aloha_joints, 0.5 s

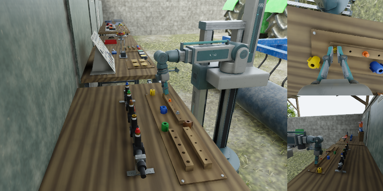R joints 84 90 19 19 -1 -100 -4, 97 -457 57, -3 17 -98, 98 18 0, 12. Torso joints 651. Camera 1237 -783 568, -90 15 -41, 16 99 -1
[1.463, 1.571, 0.019, 0.019, -0.010, -1.744, -0.072, 0.12, 0.651]

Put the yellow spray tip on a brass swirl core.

[1.395, 1.709, 0.035, 0.035, -0.005, -1.881, -0.040, 0.09, 0.651]
